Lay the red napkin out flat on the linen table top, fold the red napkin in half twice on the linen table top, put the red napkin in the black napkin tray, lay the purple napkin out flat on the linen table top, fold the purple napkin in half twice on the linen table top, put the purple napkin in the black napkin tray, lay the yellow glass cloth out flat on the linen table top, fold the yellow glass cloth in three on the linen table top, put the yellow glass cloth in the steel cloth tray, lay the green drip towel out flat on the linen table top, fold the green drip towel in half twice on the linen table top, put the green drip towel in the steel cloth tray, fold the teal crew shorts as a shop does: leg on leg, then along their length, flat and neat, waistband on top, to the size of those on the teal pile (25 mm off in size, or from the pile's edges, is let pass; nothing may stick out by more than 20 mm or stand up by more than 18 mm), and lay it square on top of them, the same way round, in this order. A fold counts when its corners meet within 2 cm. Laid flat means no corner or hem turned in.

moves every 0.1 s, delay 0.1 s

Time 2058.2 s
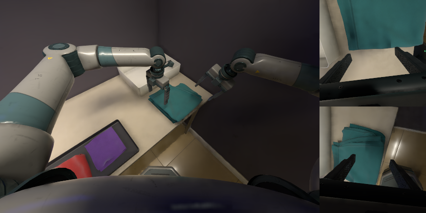C556 R563631367479595524566532432101e645562299 L495641366500600500569500428128e414563343

L532494451
L533494449
L524495462
hold
hold
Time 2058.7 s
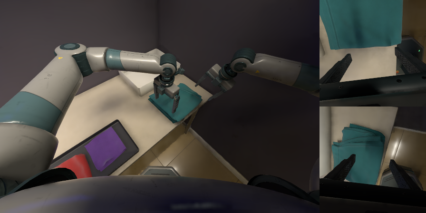C556 R563631367478595524566533432101e645562299 L507640349500600500569500428128e422564345

hold
hold
hold
L511497482e512498502
L523495464
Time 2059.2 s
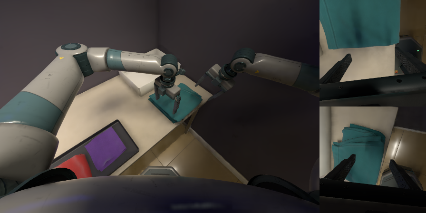C556 R563631367479595524566532432101e645562299 L507639348500600500569500428128e423564345

L532492450
L532492449
L523493463
L511496479
hold
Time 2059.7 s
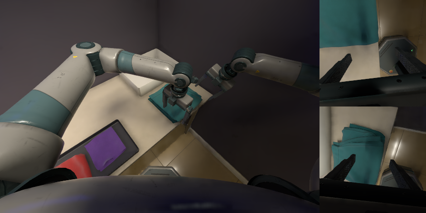C556 R562630367478595524566533432101e645562299 L518637332500600500569500428128e434563346

hold
hold
L500499499
hold
hold
